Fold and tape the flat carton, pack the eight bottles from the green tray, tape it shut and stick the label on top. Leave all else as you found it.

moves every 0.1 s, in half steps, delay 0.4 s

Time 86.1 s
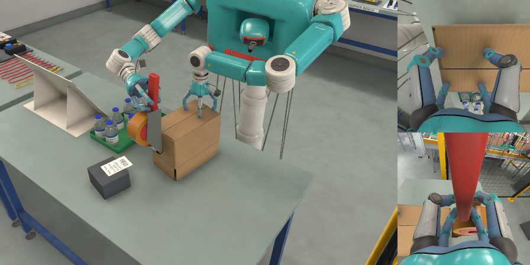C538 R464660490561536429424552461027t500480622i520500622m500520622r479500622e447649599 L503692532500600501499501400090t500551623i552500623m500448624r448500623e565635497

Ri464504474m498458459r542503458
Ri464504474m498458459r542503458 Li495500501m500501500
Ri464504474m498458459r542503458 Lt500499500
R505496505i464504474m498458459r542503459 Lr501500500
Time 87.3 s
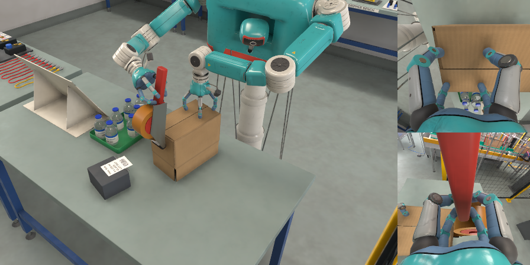C538 R468655495559536428422549461028t500480622i519500622m500521622r479500622e445650604 L503692532500600501499501400091t500552623i552500623m500448623r448500623e566635497

R516468514t499526484i465504475m498458459r542503458
R514480514502498498500t499526485i464504475m498458459r541503461
R510488512t499525485i464504474m498458459r541503461
R509488509t499525485i464504474m498458459r541503461
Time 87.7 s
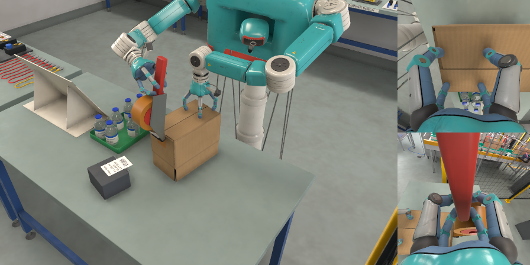C538 R468646495559536428422549461028t500479622i519500622m500521622r479500622e443646604 L503692532500600501499501400090t500552623i552500623m500449623r448500623e566635497

R507488509t499525485i463504473m498458459r541503461e493494509
Rt499525485i463504473m498458459r541503461e493494507
R500494502498500502500t499525485i464504473m498458459r541503461 Lm500500499r502500501
Rt499525485i464504473m498458459r541503461
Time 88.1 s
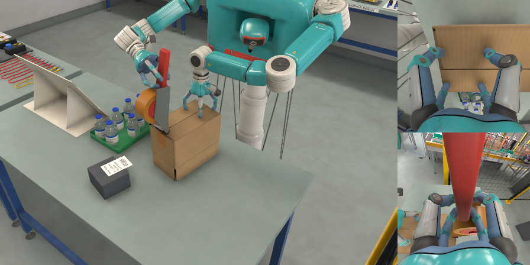C538 R471642498560536429423549460027t500480622i520500622m500521622r479500622e441645605 L503692532500600501499501400090t500552623i552500623m500449623r448500623e566635497

Rt499525485i464505473m498458459r541503461 Lm500499500
R502498502t499525485i464505473m498458459r541503461
R505504505498500502500t499525485i464505473m498458459r541503461
R507508507t499525485i464505473m498458459r541503461 Lr503500500
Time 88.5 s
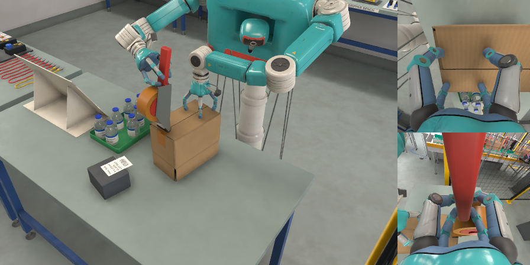C538 R472641499560536429423550460027t500480622i520500622m500521622r479500622e440644606 L503692532500600501499501400090t500552623i552500623m500449623r448500623e566635496

R507508509497502504500t499525485i464505473m498458459r541503461
R509506509t499525485i464505473m498458459r541503461
R512506514498500502500t499525485i464505473m498458459r541503461
R514506516t499525485i464505474m498458459r541504461
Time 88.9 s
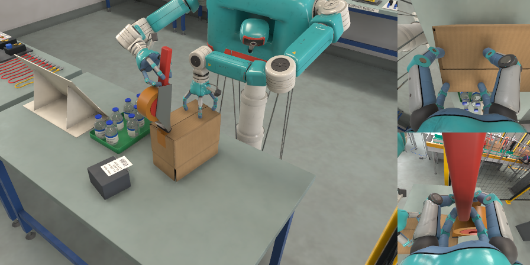C538 R473642500560536429423549460027t500480622i520500622m500521622r479500622e440645607 L503692532500600501499501400091t500552623i552500623m500448623r448500623e566635496

R514504516500500502500t499525485i464505474m498458459r541504461
R512504514t499525485i464505474m498458459r541504461
R507504507t499525485i464505473m498458459r541504461
Rt499525485i464505474m498458459r541504461 Lr504500501
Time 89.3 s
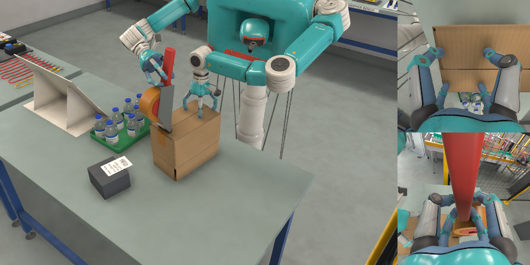C538 R475643502559535427422547459027t500480622i520500622m500521622r479500622e440646610 L503692532500600500500501400091t500552623i552500623m500448623r447500623e565635497

Rt499525485i464505474m498458459r541504461
Rt499525485i464505474m498458459r541504461 Li495500502
R503504505t499525485i464505473m498458459r541504461 L502504498
R511504510t499525485i464505473m497458459r541504461 L504488499r504500500
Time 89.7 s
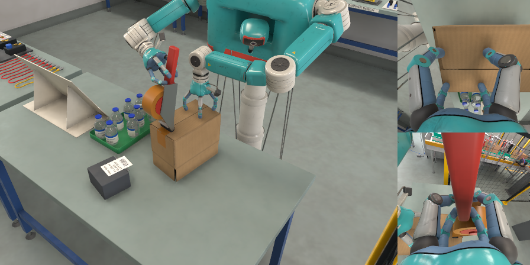C538 R477643504558535427421545459027t500480622i520500622m500521622r479500622e440647612 L503692532500600500500500400091t500552623i552500623m500448623r447500623e565635497

R516504516t499525485i464505474m497458459r541504461 L507472493r504500500
R520504519502498500500t499525485i464505474m497458459r541504461 L512458475i500500499r500500499
R519504521500498502500t499525485i464505474m497458459r541504461 L519458452i503500499r498500500
R519504521499500504500t499525485i464505473m497458458r541504461 L529466423i504500499r497500500
R521504521497500504500i464505474m497458459r541504462 L532472402
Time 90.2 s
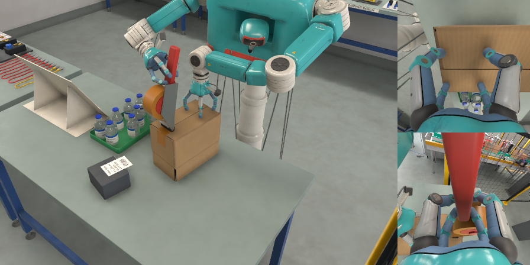C538 R478643505558535427421546459027t500480622i520500622m500521622r479500622e440647613 L503691532501600500500500400091t500552623i549500624m500448623r450500624e566634496

R523504521498500502500i464505474m497458459r541504462 L535474394
R523504523498500502500i464505474m497458459r541504462 L535474396
R521504523499500504500i464505474m497458459r541504462 L534476402498500500500
R518504519499500504500i464505474m497458459r541504462 L528480419
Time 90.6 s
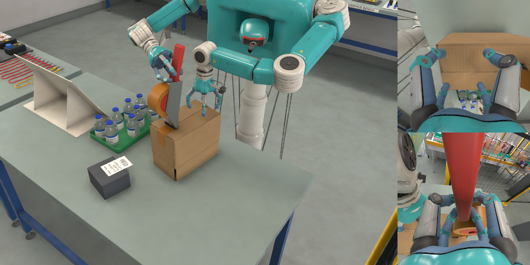C538 R481643508558535427421544458027t500480622i520500622m500521622r479500622e440648616 L506684525500600500500500400091t500552623i549500624m500448623r450500623e572630489

R510504512i464505474m497458459r541504462 L517488452
Ri464505474m497458459r541504462 L507494481
R501502504i464505474m497458459r541504462
Ri464505474m497458459r541504462
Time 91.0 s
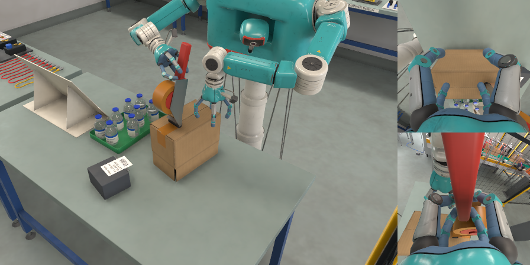C538 R486643512557534426419541457027t500480622i520500622m500521622r479500622e440649619 L514679502500600501500501400091t500552623i551500624m500448623r449500623e584626480

Rt499525486i464505474m497458459r541504462
Rt499525486i464505474m497458459r541504462
R502502500i464505474m497458459r541504462 L502496500
R503502496t499525485i464505474m497458459r541504461 L502496498 B499500498
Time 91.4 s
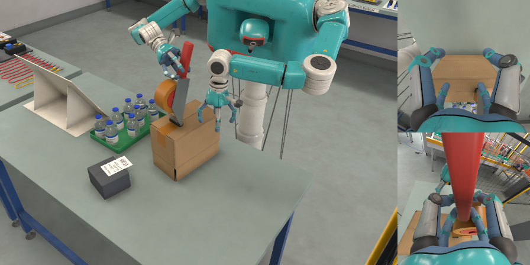C538 R487643514557535425419539457027t500480622i520500622m500521622r479500622e440649620 L517677492500600500500500400091t500552623i551500624m500448623r449500623e587625478

R501502494502498498500t499525485i464505474m497458459r541504461 L501498496500498500500 B498500496
R501502494t499525485i464505474m497458459r541504462 L501498494 B496500492
R499502492t499525485i464505474m497458459r541504462 L501498492 B495500488
R500504488502498500500t499525485i464505474m497458459r541504462 L501496490500498500500 B494500485
R501504482502496500500t499525485i464505474m497458459r541504462 L502496484500496500500 B493499483
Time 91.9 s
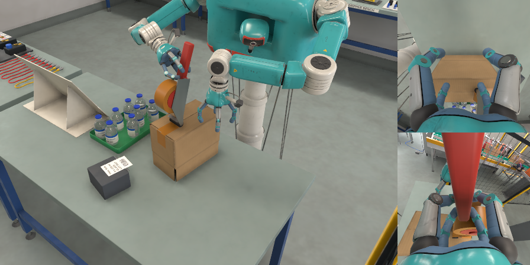C538 R487643514557535425419539457027t500480622i520500622m500521622r479500622e440649620 L517677492500600500500500400091t500552623i551500624m500448623r449500623e587624478

R501504478502496500500t499525485i464505474m497458459r541504462 L505496480500496500500 B491499481
R502504474502496500500t499525485i464505474m497458459r541504462 L507498477500494500500 B490498479
R504504472502494500500t499525485i464505474m497458459r541504462 L509498479500494500500 B490497477
R504504468502492500500t499525485i464505474m497458459r541504462 L509498477500494500500 B489497474
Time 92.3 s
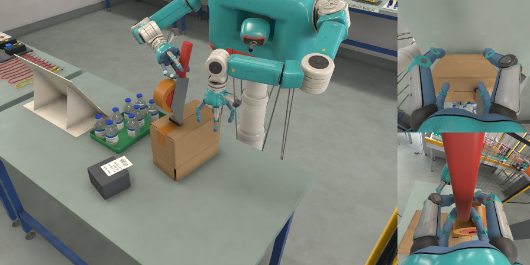C538 R486643515556534425418540458027t500480622i520500622m500521622r479500622e442649622 L515677493500600500499500400091t500552623i551500624m500448623r449500623e586624478

R503504466502494500500t499525485i464505474m497458459r541504462 L508498473500494500500 B489496471
R503504466502494500500t499525485i464505474m497458459r541504462 L508498473500494502500 B489495468
R501504466502494500500t499524485i464505474m497458459r541504462 L508498473500494500500 B488495467
R503504466502492500500t499524485i464505474m497458459r541504462 L510498471500492500500 B488494465
